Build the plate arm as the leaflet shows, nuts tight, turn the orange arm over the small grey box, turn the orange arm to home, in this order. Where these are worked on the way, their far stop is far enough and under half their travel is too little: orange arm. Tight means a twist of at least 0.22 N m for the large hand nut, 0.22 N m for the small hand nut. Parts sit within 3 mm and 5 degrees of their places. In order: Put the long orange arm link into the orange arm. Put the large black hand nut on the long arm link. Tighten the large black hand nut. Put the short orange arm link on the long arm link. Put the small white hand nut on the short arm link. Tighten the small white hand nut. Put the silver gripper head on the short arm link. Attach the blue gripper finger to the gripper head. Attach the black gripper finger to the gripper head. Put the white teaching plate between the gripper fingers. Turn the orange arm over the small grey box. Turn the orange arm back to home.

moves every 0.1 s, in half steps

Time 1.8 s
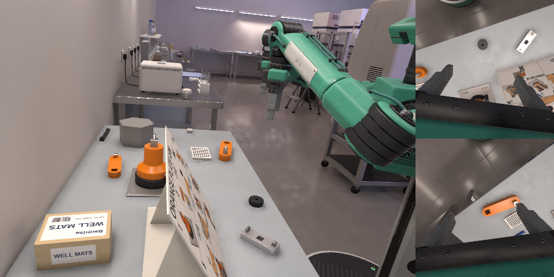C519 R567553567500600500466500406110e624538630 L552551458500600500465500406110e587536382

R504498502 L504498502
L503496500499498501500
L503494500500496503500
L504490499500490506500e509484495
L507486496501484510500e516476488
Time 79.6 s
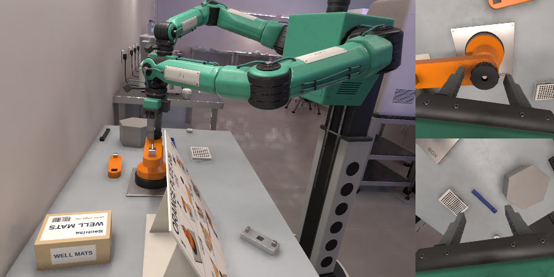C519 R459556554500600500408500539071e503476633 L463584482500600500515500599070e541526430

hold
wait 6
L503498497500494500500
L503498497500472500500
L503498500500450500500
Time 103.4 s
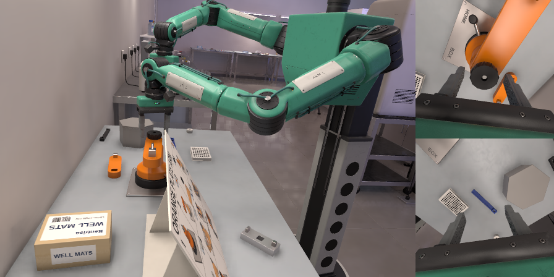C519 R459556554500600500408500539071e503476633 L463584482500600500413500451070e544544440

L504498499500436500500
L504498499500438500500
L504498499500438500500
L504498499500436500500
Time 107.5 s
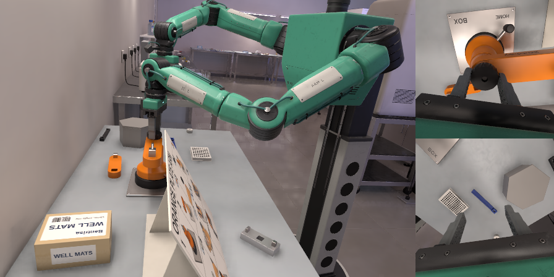C519 R459556554500600500408500539071e503476633 L463584482500600500485500401046e546551446

hold
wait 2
L504498499500508500500
L504498499500536500500
L503498497500566500500
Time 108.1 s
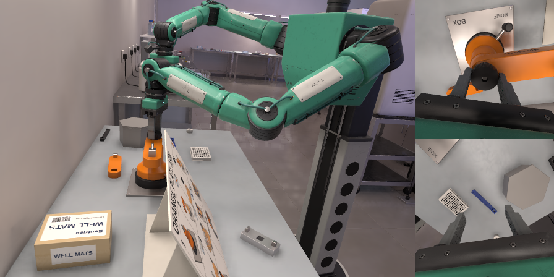C519 R459556554500600500408500539071e503476633 L463584482500600500475500403046e546550445

L503498497500580500500
L503498497500582500500
L503498497500582500500
L503498500500584500500
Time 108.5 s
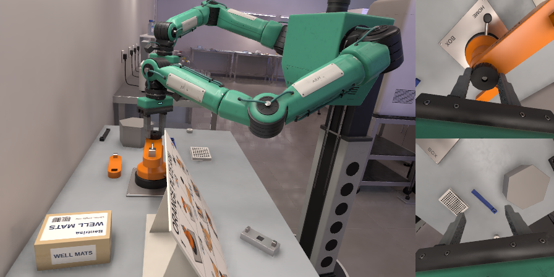C519 R459556554500600499408500539071e503476633 L463584482500600500426500433046e545547441

L503498500500584500500
L503498500500582500500
L503496500500582500500
L503496500500582500500
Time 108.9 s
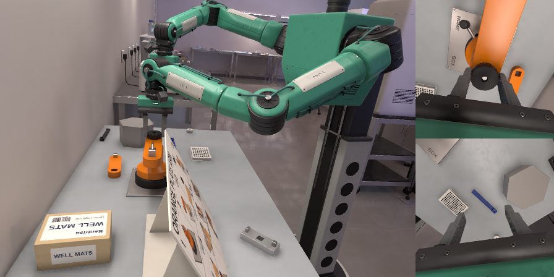C519 R459556554500600500408500539071e503476633 L463584482500600500401500487046e544544438

L503496500500582500500
L503496500500582500500
L503496500500582500500
L503496500500582500500
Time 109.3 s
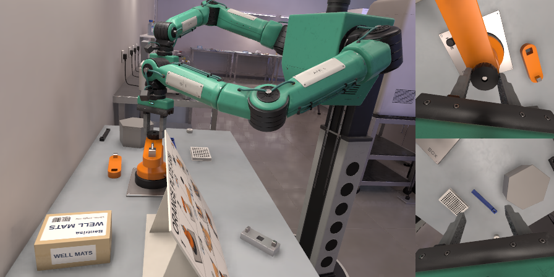C519 R459556553500600500408500539071e503476633 L463584482500600500411500545046e544540436

L503496500500582500500
L503496500500584500500
L503496500500584500500
L503496500500582500500
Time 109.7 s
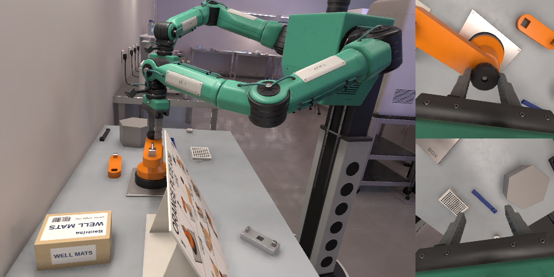C519 R459556553500600500408500539071e503476633 L463584482500600500452500588046e543537434

L503496500500582500500
L503496500500582500500
L503496500500574500500
L503496500500546500500
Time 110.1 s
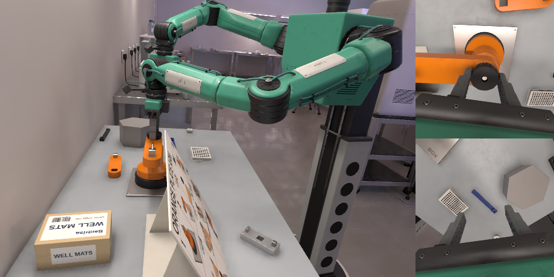C519 R459556554500600500408500539071e503476633 L463584482500600500507500600046e542534433

hold
hold
L503498500500500500524
hold
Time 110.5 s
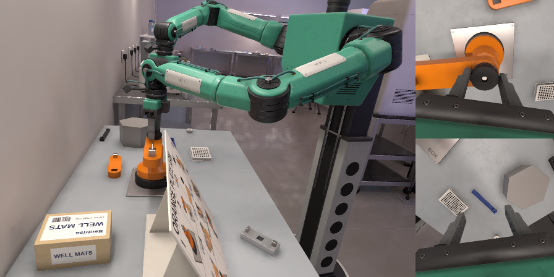C519 R459556554500600500408500539071e503476633 L463584482500600500515500599060e542534433

hold
hold
hold
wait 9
L503498497500494500500
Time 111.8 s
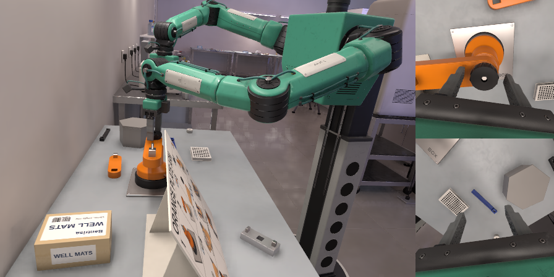C519 R459556554500600500408500539071e503476633 L463584483500600500515500599070e542534433

L503498497500472500500
L504498499500450500500
L504498499500438500500
L503496500501436501500
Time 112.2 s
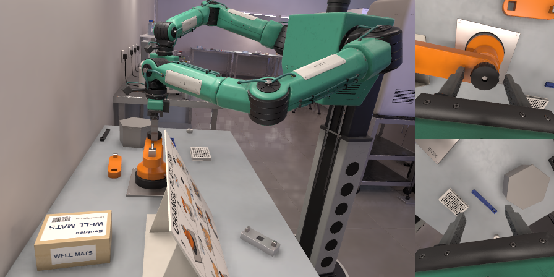C519 R459556554500600500408500539071e503476633 L463584482500600500479500598070e543536434

L503498500500436500500
L504498499500436500500
L503498497500436500500
L503498497499436501500
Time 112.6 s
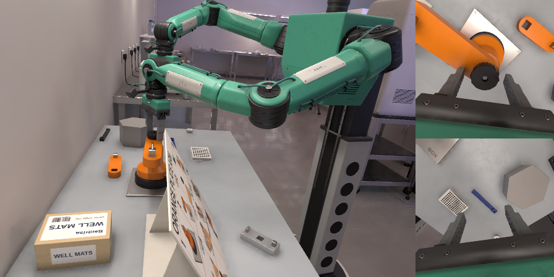C519 R459556554500600500408500539071e503476633 L463584482500600500437500578070e543538435

L503498500500436500500
L503498500500436500500
L501498499500436500500
L501498499500436500500
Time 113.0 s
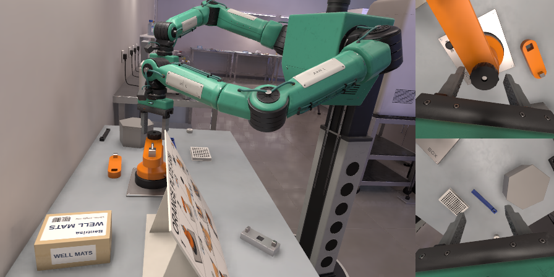C519 R459556554500600500408500539071e503476633 L463584482500600500409500541070e544541437

L504498499500438500500
L504500499500438500500
L504498499500436500500
L503498500500436500500
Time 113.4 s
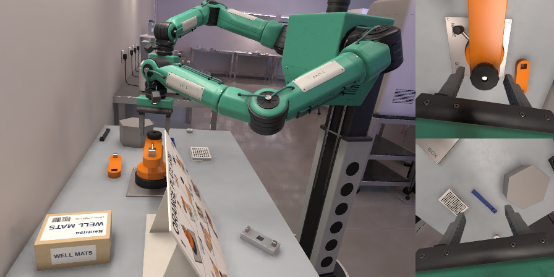C519 R459556554500600500408500539071e503476633 L463584482500600500400500496070e544544439

L503498500500436500500
L504498499500436500500
L503498497500436500500
L503498497499436501500
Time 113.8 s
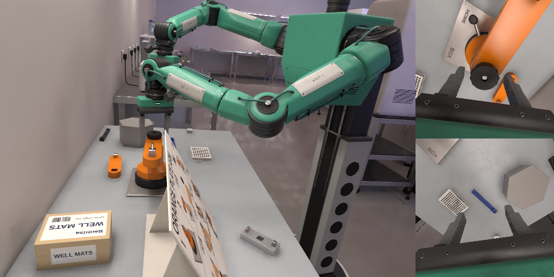C519 R459556554500600500408500539071e503476633 L463584482500600500413500451070e545547441

L504500499500438500500
L503498500500438500500
L503498500500436500500
L503498500500436500500
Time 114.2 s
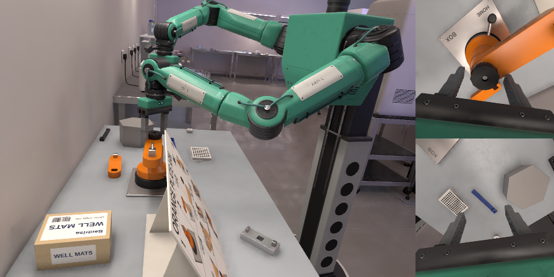C519 R459556554500600500408500539071e503476633 L463584482500600500444500417070e546550444

L503498497500436500500
L501498499500436500500
L503498497500442500500
L504498499500466500500
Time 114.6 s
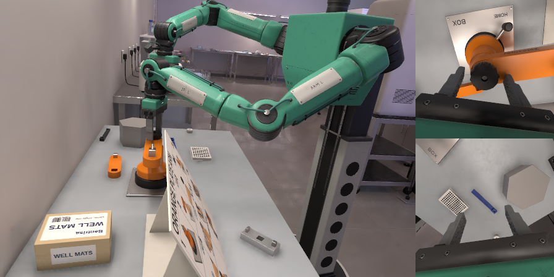C519 R459556554500600500408500539071e503476633 L463584482501600500483500401070e546552448

L504498499499488501500
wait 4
L501498499
hold
hold
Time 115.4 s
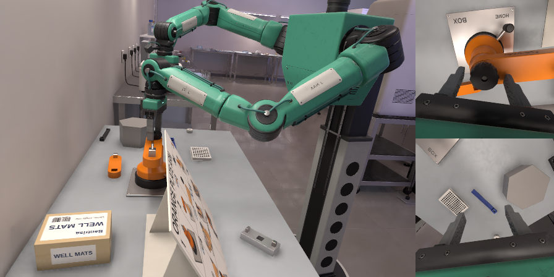C519 R459556554500600500408500539071e503476633 L463584482500600499485499401070e546553448

L503498500500500500495
hold
L504498499500500500495
L503498497501500501495
